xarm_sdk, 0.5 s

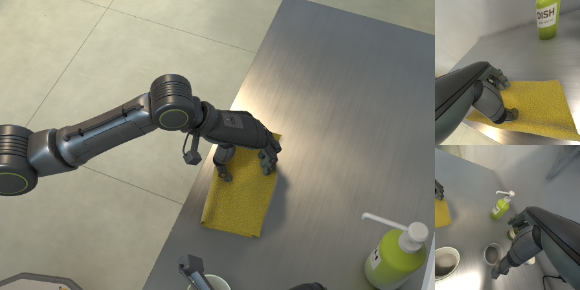R 644 -296 220, 0 0 -100, 100 0 0, 114, tips 18 -13 147, 25 124 148, 5 125 149, -15 125 145, -33 123 122. L 730 33 20, 0 -19 -98, -99 16 -3, 60, tips 18 -17 148, 25 -95 149, 5 -95 149, -15 -95 145, -33 -97 130. Camera 526 -393 965, 16 47 -87, 93 -38 -3
right.set_servo_cartesian([644.4, -295.8, 219.5, -179.9, 0.0, 90.0])
right.set_gripper_position(850)
right.move_thumb(17.7, -12.6, 147.0)
right.move_index(25.1, 124.1, 148.4)
right.move_middle(4.7, 124.6, 149.1)
right.move_ring(-14.9, 125.1, 144.7)
right.move_little(-33.4, 122.9, 122.4)
left.set_servo_cartesian([729.5, 32.7, 19.8, -178.1, -10.9, -99.7])
left.set_gripper_position(448)
left.move_thumb(18.1, -16.7, 147.7)
left.move_index(25.2, -94.5, 148.9)
left.move_middle(4.9, -94.9, 148.7)
left.move_ring(-15.2, -95.1, 144.9)
left.move_little(-33.0, -97.5, 130.0)

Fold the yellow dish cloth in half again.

right.set_servo_cartesian([644.5, -296.0, 219.3, -180.0, 0.0, 89.9])
left.set_servo_cartesian([730.3, 32.4, 13.8, -177.7, -10.9, -101.0])
left.move_thumb(18.1, -17.0, 148.6)
left.move_index(25.2, -94.8, 148.9)
left.move_middle(4.9, -94.9, 149.7)
left.move_ring(-15.1, -95.2, 145.0)
left.move_little(-32.9, -98.0, 130.0)
